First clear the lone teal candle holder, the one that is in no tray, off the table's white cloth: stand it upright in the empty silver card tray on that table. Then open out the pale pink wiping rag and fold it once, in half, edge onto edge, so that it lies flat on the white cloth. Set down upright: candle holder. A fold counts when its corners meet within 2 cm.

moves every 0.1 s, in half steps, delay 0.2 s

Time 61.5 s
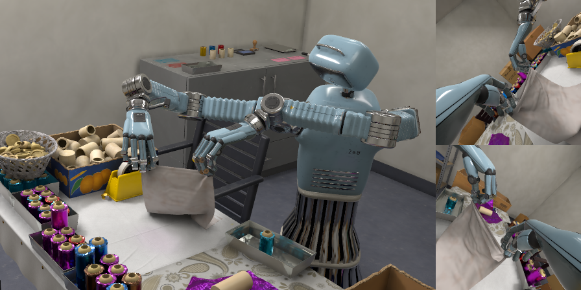C521 R457655600500600499518499402000t516587622i528591628m507593629r489590623l472593606e485637693 L502650587491598482591516539000t515419623i525410628m506408628r489409623l472407606e614613589

R481560443499510502500 L485560444490492505500
R482560441499510502500 L485560444490494505500
R482560441499508502500 L485560442490494505500e483542507
R482562441499508502500 L483562444490492505500e481540513
R482560441499508502500 L485560444490492505500e475532517
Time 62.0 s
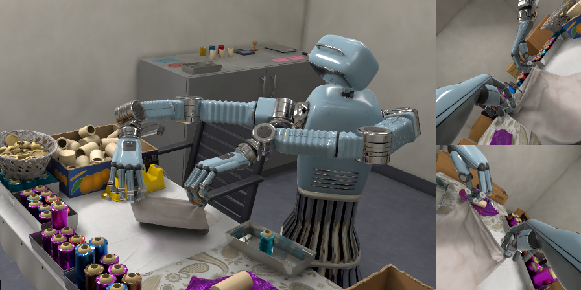C521 R451671584501600499511499401000t516587622i528591628m507593629r489590623l472593606e483637683 L497665571489595472587523543000t515419623i525410628m506408628r489409623l472407606e611625589

R482560441497508501500 L485560444490492505500e474532521
R482554446497508501500 L485554449490494505500
R484550453499508502500 L487548456491494503500
R490536465499506502500 L492534468492496504500e483548520
R497524478499504502500 L496524482495498503500e491540514
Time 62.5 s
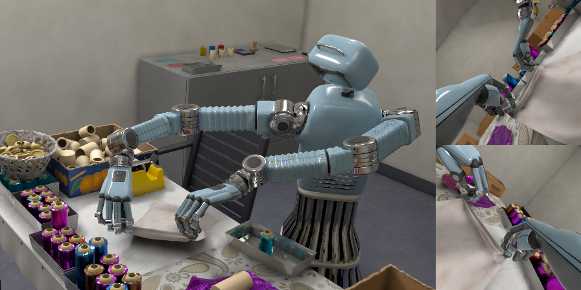C521 R446687568501600498505498400000t516587622i528591628m507593629r489590623l472593606e482641668 L493681556487592464583530547000t515419623i525410628m506408628r489409623l472407606e605634594

R499512489 L501512492
hold
hold
hold
hold
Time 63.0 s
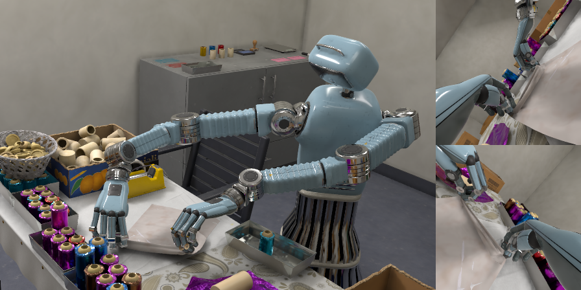C521 R445692563500600498502498400000t516587622i528591628m507593629r489590623l472593606e483645662 L491686551487591460582533547000t515419623i525410628m506408628r489409623l472407606e602641597

L500500500
hold
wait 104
R502496501 L502496501
R501492503 L501488503
R503484505 L503478505502500501500e502478494
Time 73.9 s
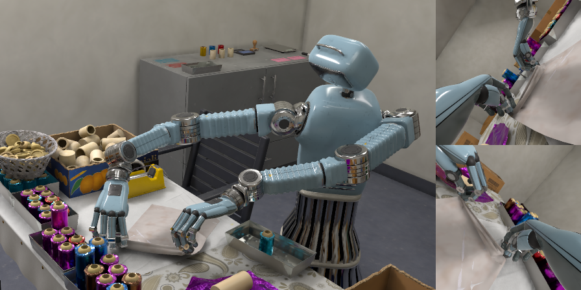C521 R445692563500600498502498400000t516587622i528591628m507594629r489590623l472593606e483646662 L491686551487591460582533547000t515419623i525410628m506408628r489409623l472407606e602642597

R506474515500502500500 L506466513504500499500e506460489
R508464526 L510458522507500498500e511454485
R514458547500504500500 L515462543511498497500e514452484
R521458564500504500500 L520470559516496497500e513446487
R527462576500504500500 L524478573518494496500e511452491
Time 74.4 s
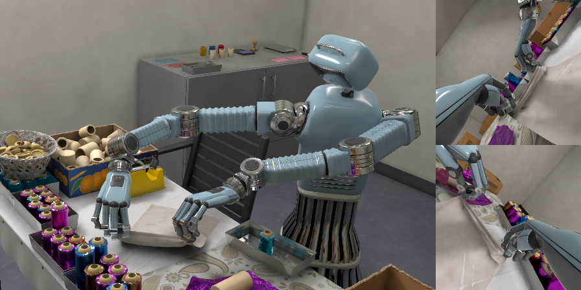C521 R446686567500600498500498400000t516587622i528591628m507594629r489591623l472593606e482641666 L492679555487592464582530549000t515419623i525410628m506408628r489409623l472407606e603634595

R529470585500506500500 L525486582521494494500e508452496
R529482592501506498500 L526496587521496494500e506450500
R528488594501504498500 L528502587521496494500e504464501
R529500592501504498500 L528512587521494492500e501482503
R526512587503504499500 L525520584521494492500
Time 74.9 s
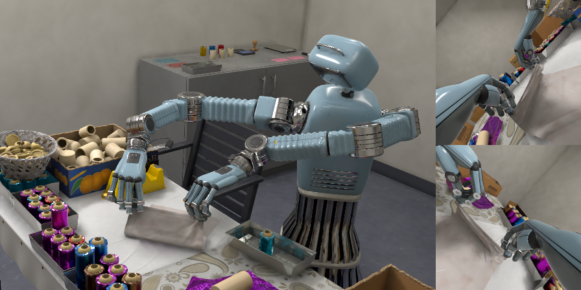C521 R453678589499600497495497400000t516587622i528591628m507594629r489590623l472593606e485636691 L499675576492598480580518557000t515419623i525410628m506408628r489409623l472407606e607621593

R525522582503504499500 L524526580519496494500
R525526578501504498500 L524530575516496495500
R523528571501504498500 L521532570512496496500
R519530563501504498500 L519532563508496496500e487528508
R517528556501504498500 L517532556e489538507
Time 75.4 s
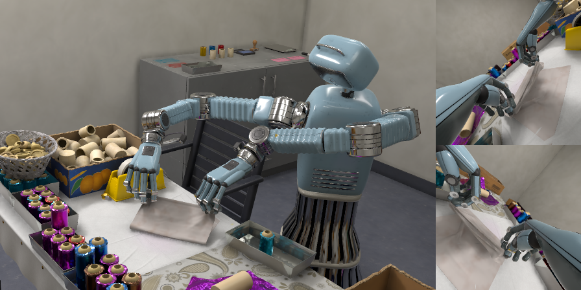C521 R460683611499600498491498400000t516587622i528591628m507594629r489590623l472593606e495642713 L506682599497600497578504563000t515419623i525410628m506408628r489409623l472407606e606621593

R515526549500504500500 L515530549502498501500e489544507
R511518535 L511522535500496500500e491540508
R508512521503502499500 L507514523e494530506
R504506512 L504506512e497516503
hold
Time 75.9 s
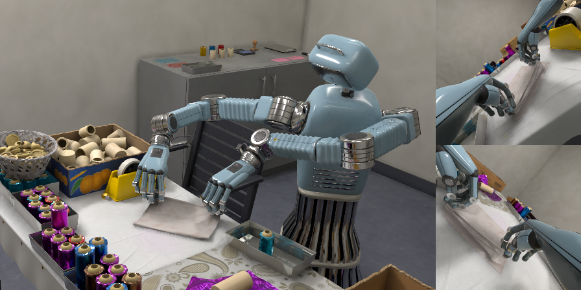C521 R464689623499600497487497401000t516587622i528591628m507594629r489591623l472593606e505647725 L510689611498600498576502565000t515419623i525410628m506408628r489409623l472407606e603631595

hold
hold
L500500500
hold
hold
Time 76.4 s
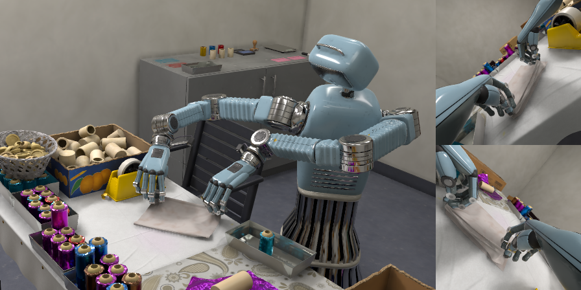C521 R464690624499600499487499401000t516587622i528591628m507594629r489591623l472593606e505646726 L510690612498600499576502565000t515419623i525410628m506408628r489409623l472407606e603633596

hold
hold
hold
hold
hold
hold
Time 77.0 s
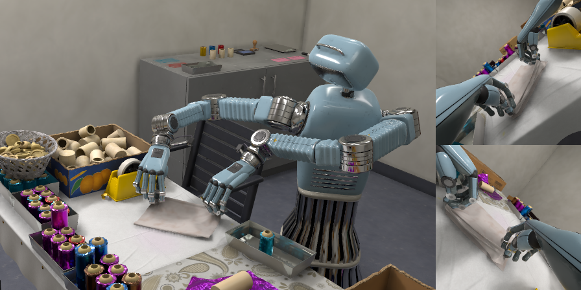C521 R464690624499600499487499401000t516587622i528591628m507594629r489590623l472593606e505646726 L510690612498600499576502565000t515419623i525410628m506408628r489409623l472407606e603633596

hold
hold
hold
hold
hold
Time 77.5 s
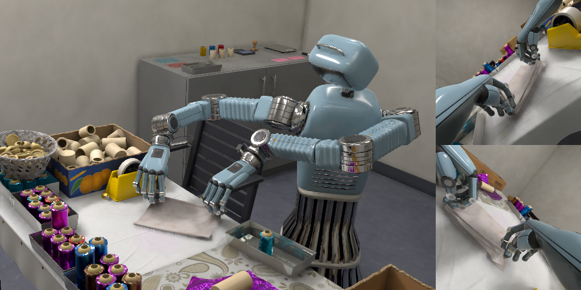C521 R464690624499600499487499401000t516587622i528591628m507593629r489591623l472593606e505646726 L510690612498600499576502565000t515419623i525410628m506408628r489409623l472407606e603633596

hold
hold
hold
hold
hold
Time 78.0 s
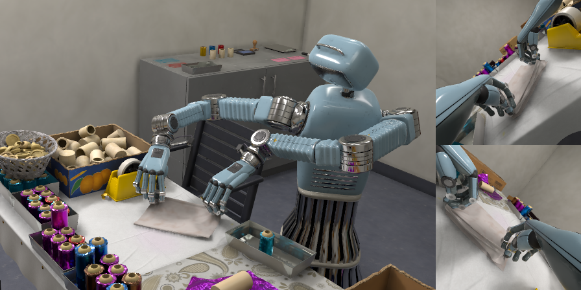C521 R464690624499600499487499401000t516587622i528591628m507594629r489590623l472593606e505646726 L510690612498600499576502565000t515419623i525410628m506408628r489409623l472407606e603633596

hold
Rt503517493
hold
hold
hold
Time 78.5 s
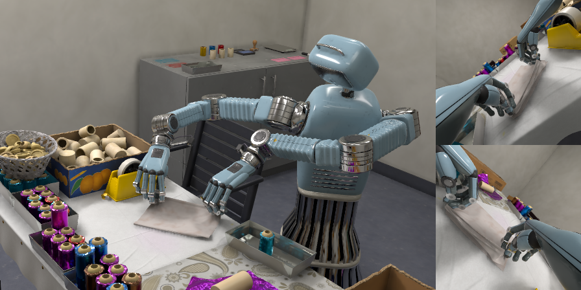C521 R464690624499600499487499401000t516588621i528591628m507594629r489591623l472593606e505646726 L510690612498600499576502565000t515419623i525410628m506408628r489409623l472407606e603633596

hold
hold
hold
hold
hold
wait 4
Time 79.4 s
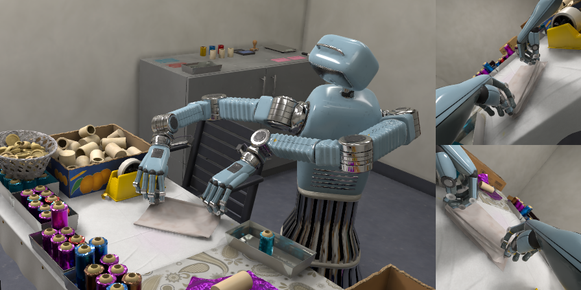C521 R464690624500600499487499401000t516589623i528591629m507595630r489591623l472593606e505646726 L510690612498600499576502565000t515419623i525410628m506408628r489409623l472407606e603633596

hold
hold
hold
hold
hold
hold
hold
hold
Rm499486493
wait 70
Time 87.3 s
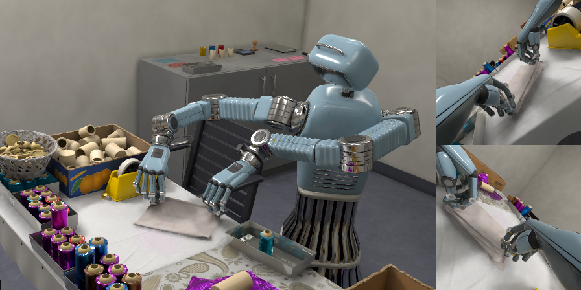C521 R464690624499600499487499401000t516589623i528591629m508596631r489590623l472593606e505646726 L510690612498600499576502565000t515419623i525410628m506408628r489409623l472407606e603633596

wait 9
R501502504 L502502501
R501504509 L501506503
R500508513 L501510504
R501512511 L499512502
R499514502 L500514500e497498501
R498514493 L501514496e497492501
R499512491 L501510496e500496500
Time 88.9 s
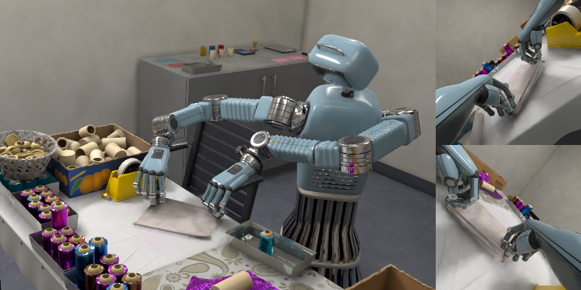C521 R464692627499600498487498401000t516589623i528591629m508596631r489590623l472593606e507648727 L510692613498600499576502565000t515419623i525410628m506408628r489409623l472407606e602634596

R500508494i493487494m497486493 L503508497t502488497
Rt501507497i495493496m498493495r500505500l500505501 Lt501493500i498506497m500503497r499495500l500495501
Rt502492502i499507498m500505496r500511500l500512501 Lt501503503i500491500m501491499r500489500l499488501
Rt503480504i502516498m501512497r500517500l500518500 Lt501512502i501482499m501483498r500483500l500484501
Rt502476505i500517498m501513497r500515500l500514499 Lt501515502i501482500m500485499r500485500
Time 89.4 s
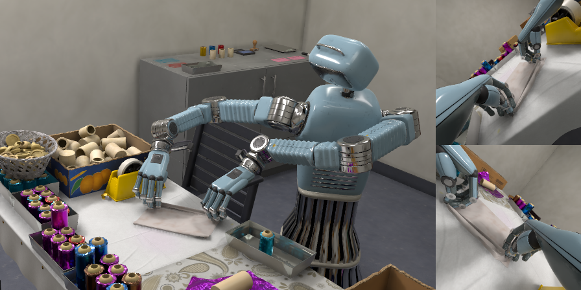C521 R464695625499600499487499401000t513590622i523593629m505596630r489592623l472594606e506649726 L510695612498600499576502565000t515419624i525409628m506408629r489408623l472406606e602634596

Rt501482502i499512499l500509499 Li499489500m500490500l501491499
Rt500493500i500503500 Lt500503500m500497500
Rt500499500m499500500
R502496501m500499500 L500496500
R502486501t500502498m500499500 L500486500t500498498e497478501
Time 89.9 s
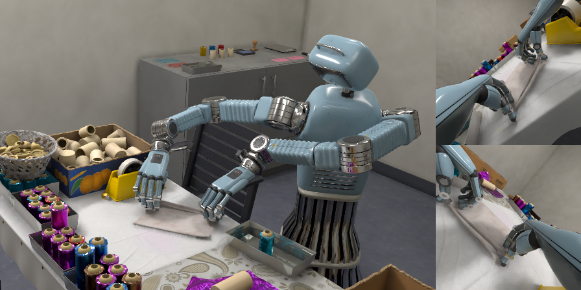C521 R464695625499600499487498401026t516568628i525612627m507611627r489611623l472614606e506649726 L510695612498600499576502565026t516431628i525390628m507390627r489389623l473387606e602634596

R500472500t500501498 L502472501t500499499e501468498
R500454500 L502452501e503474497
R496436501 L505436497
R483426501e487466494 L518426491e516442490
R468424502e482482484 L530424485e528430484
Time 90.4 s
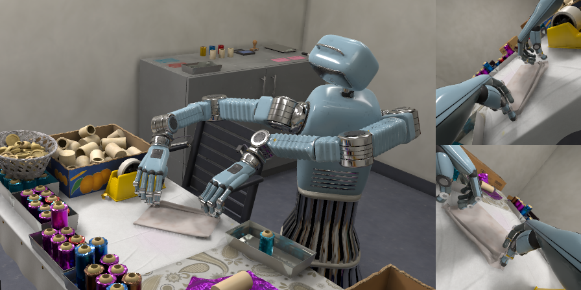C521 R464689625500600498487498401026t516568626i525610627m507610627r489611623l472614606e506646726 L510689612498600499576502565026t516432627i525390628m507390627r489389623l473386606e602629596

R458422505e477496475 L539422479e542444476
R454426506 L544426476e546456475
R463442503 L535442482e537464483
R476462503 L525462489
R487482502 L513482494
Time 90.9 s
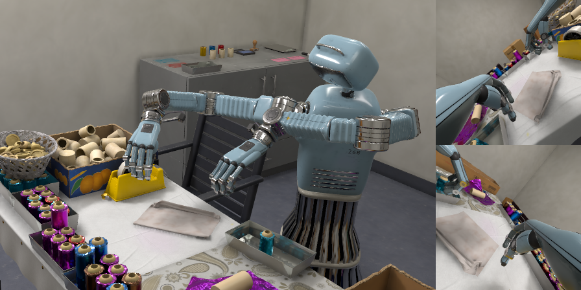C521 R455669626500600498487498401025t516568626i525610627m507610627r489611623l472614606e501641721 L518669608498600499576503565026t516432627i525389628m507390627r489389623l473386606e611615591

hold
R500498500
L500498500
hold
hold
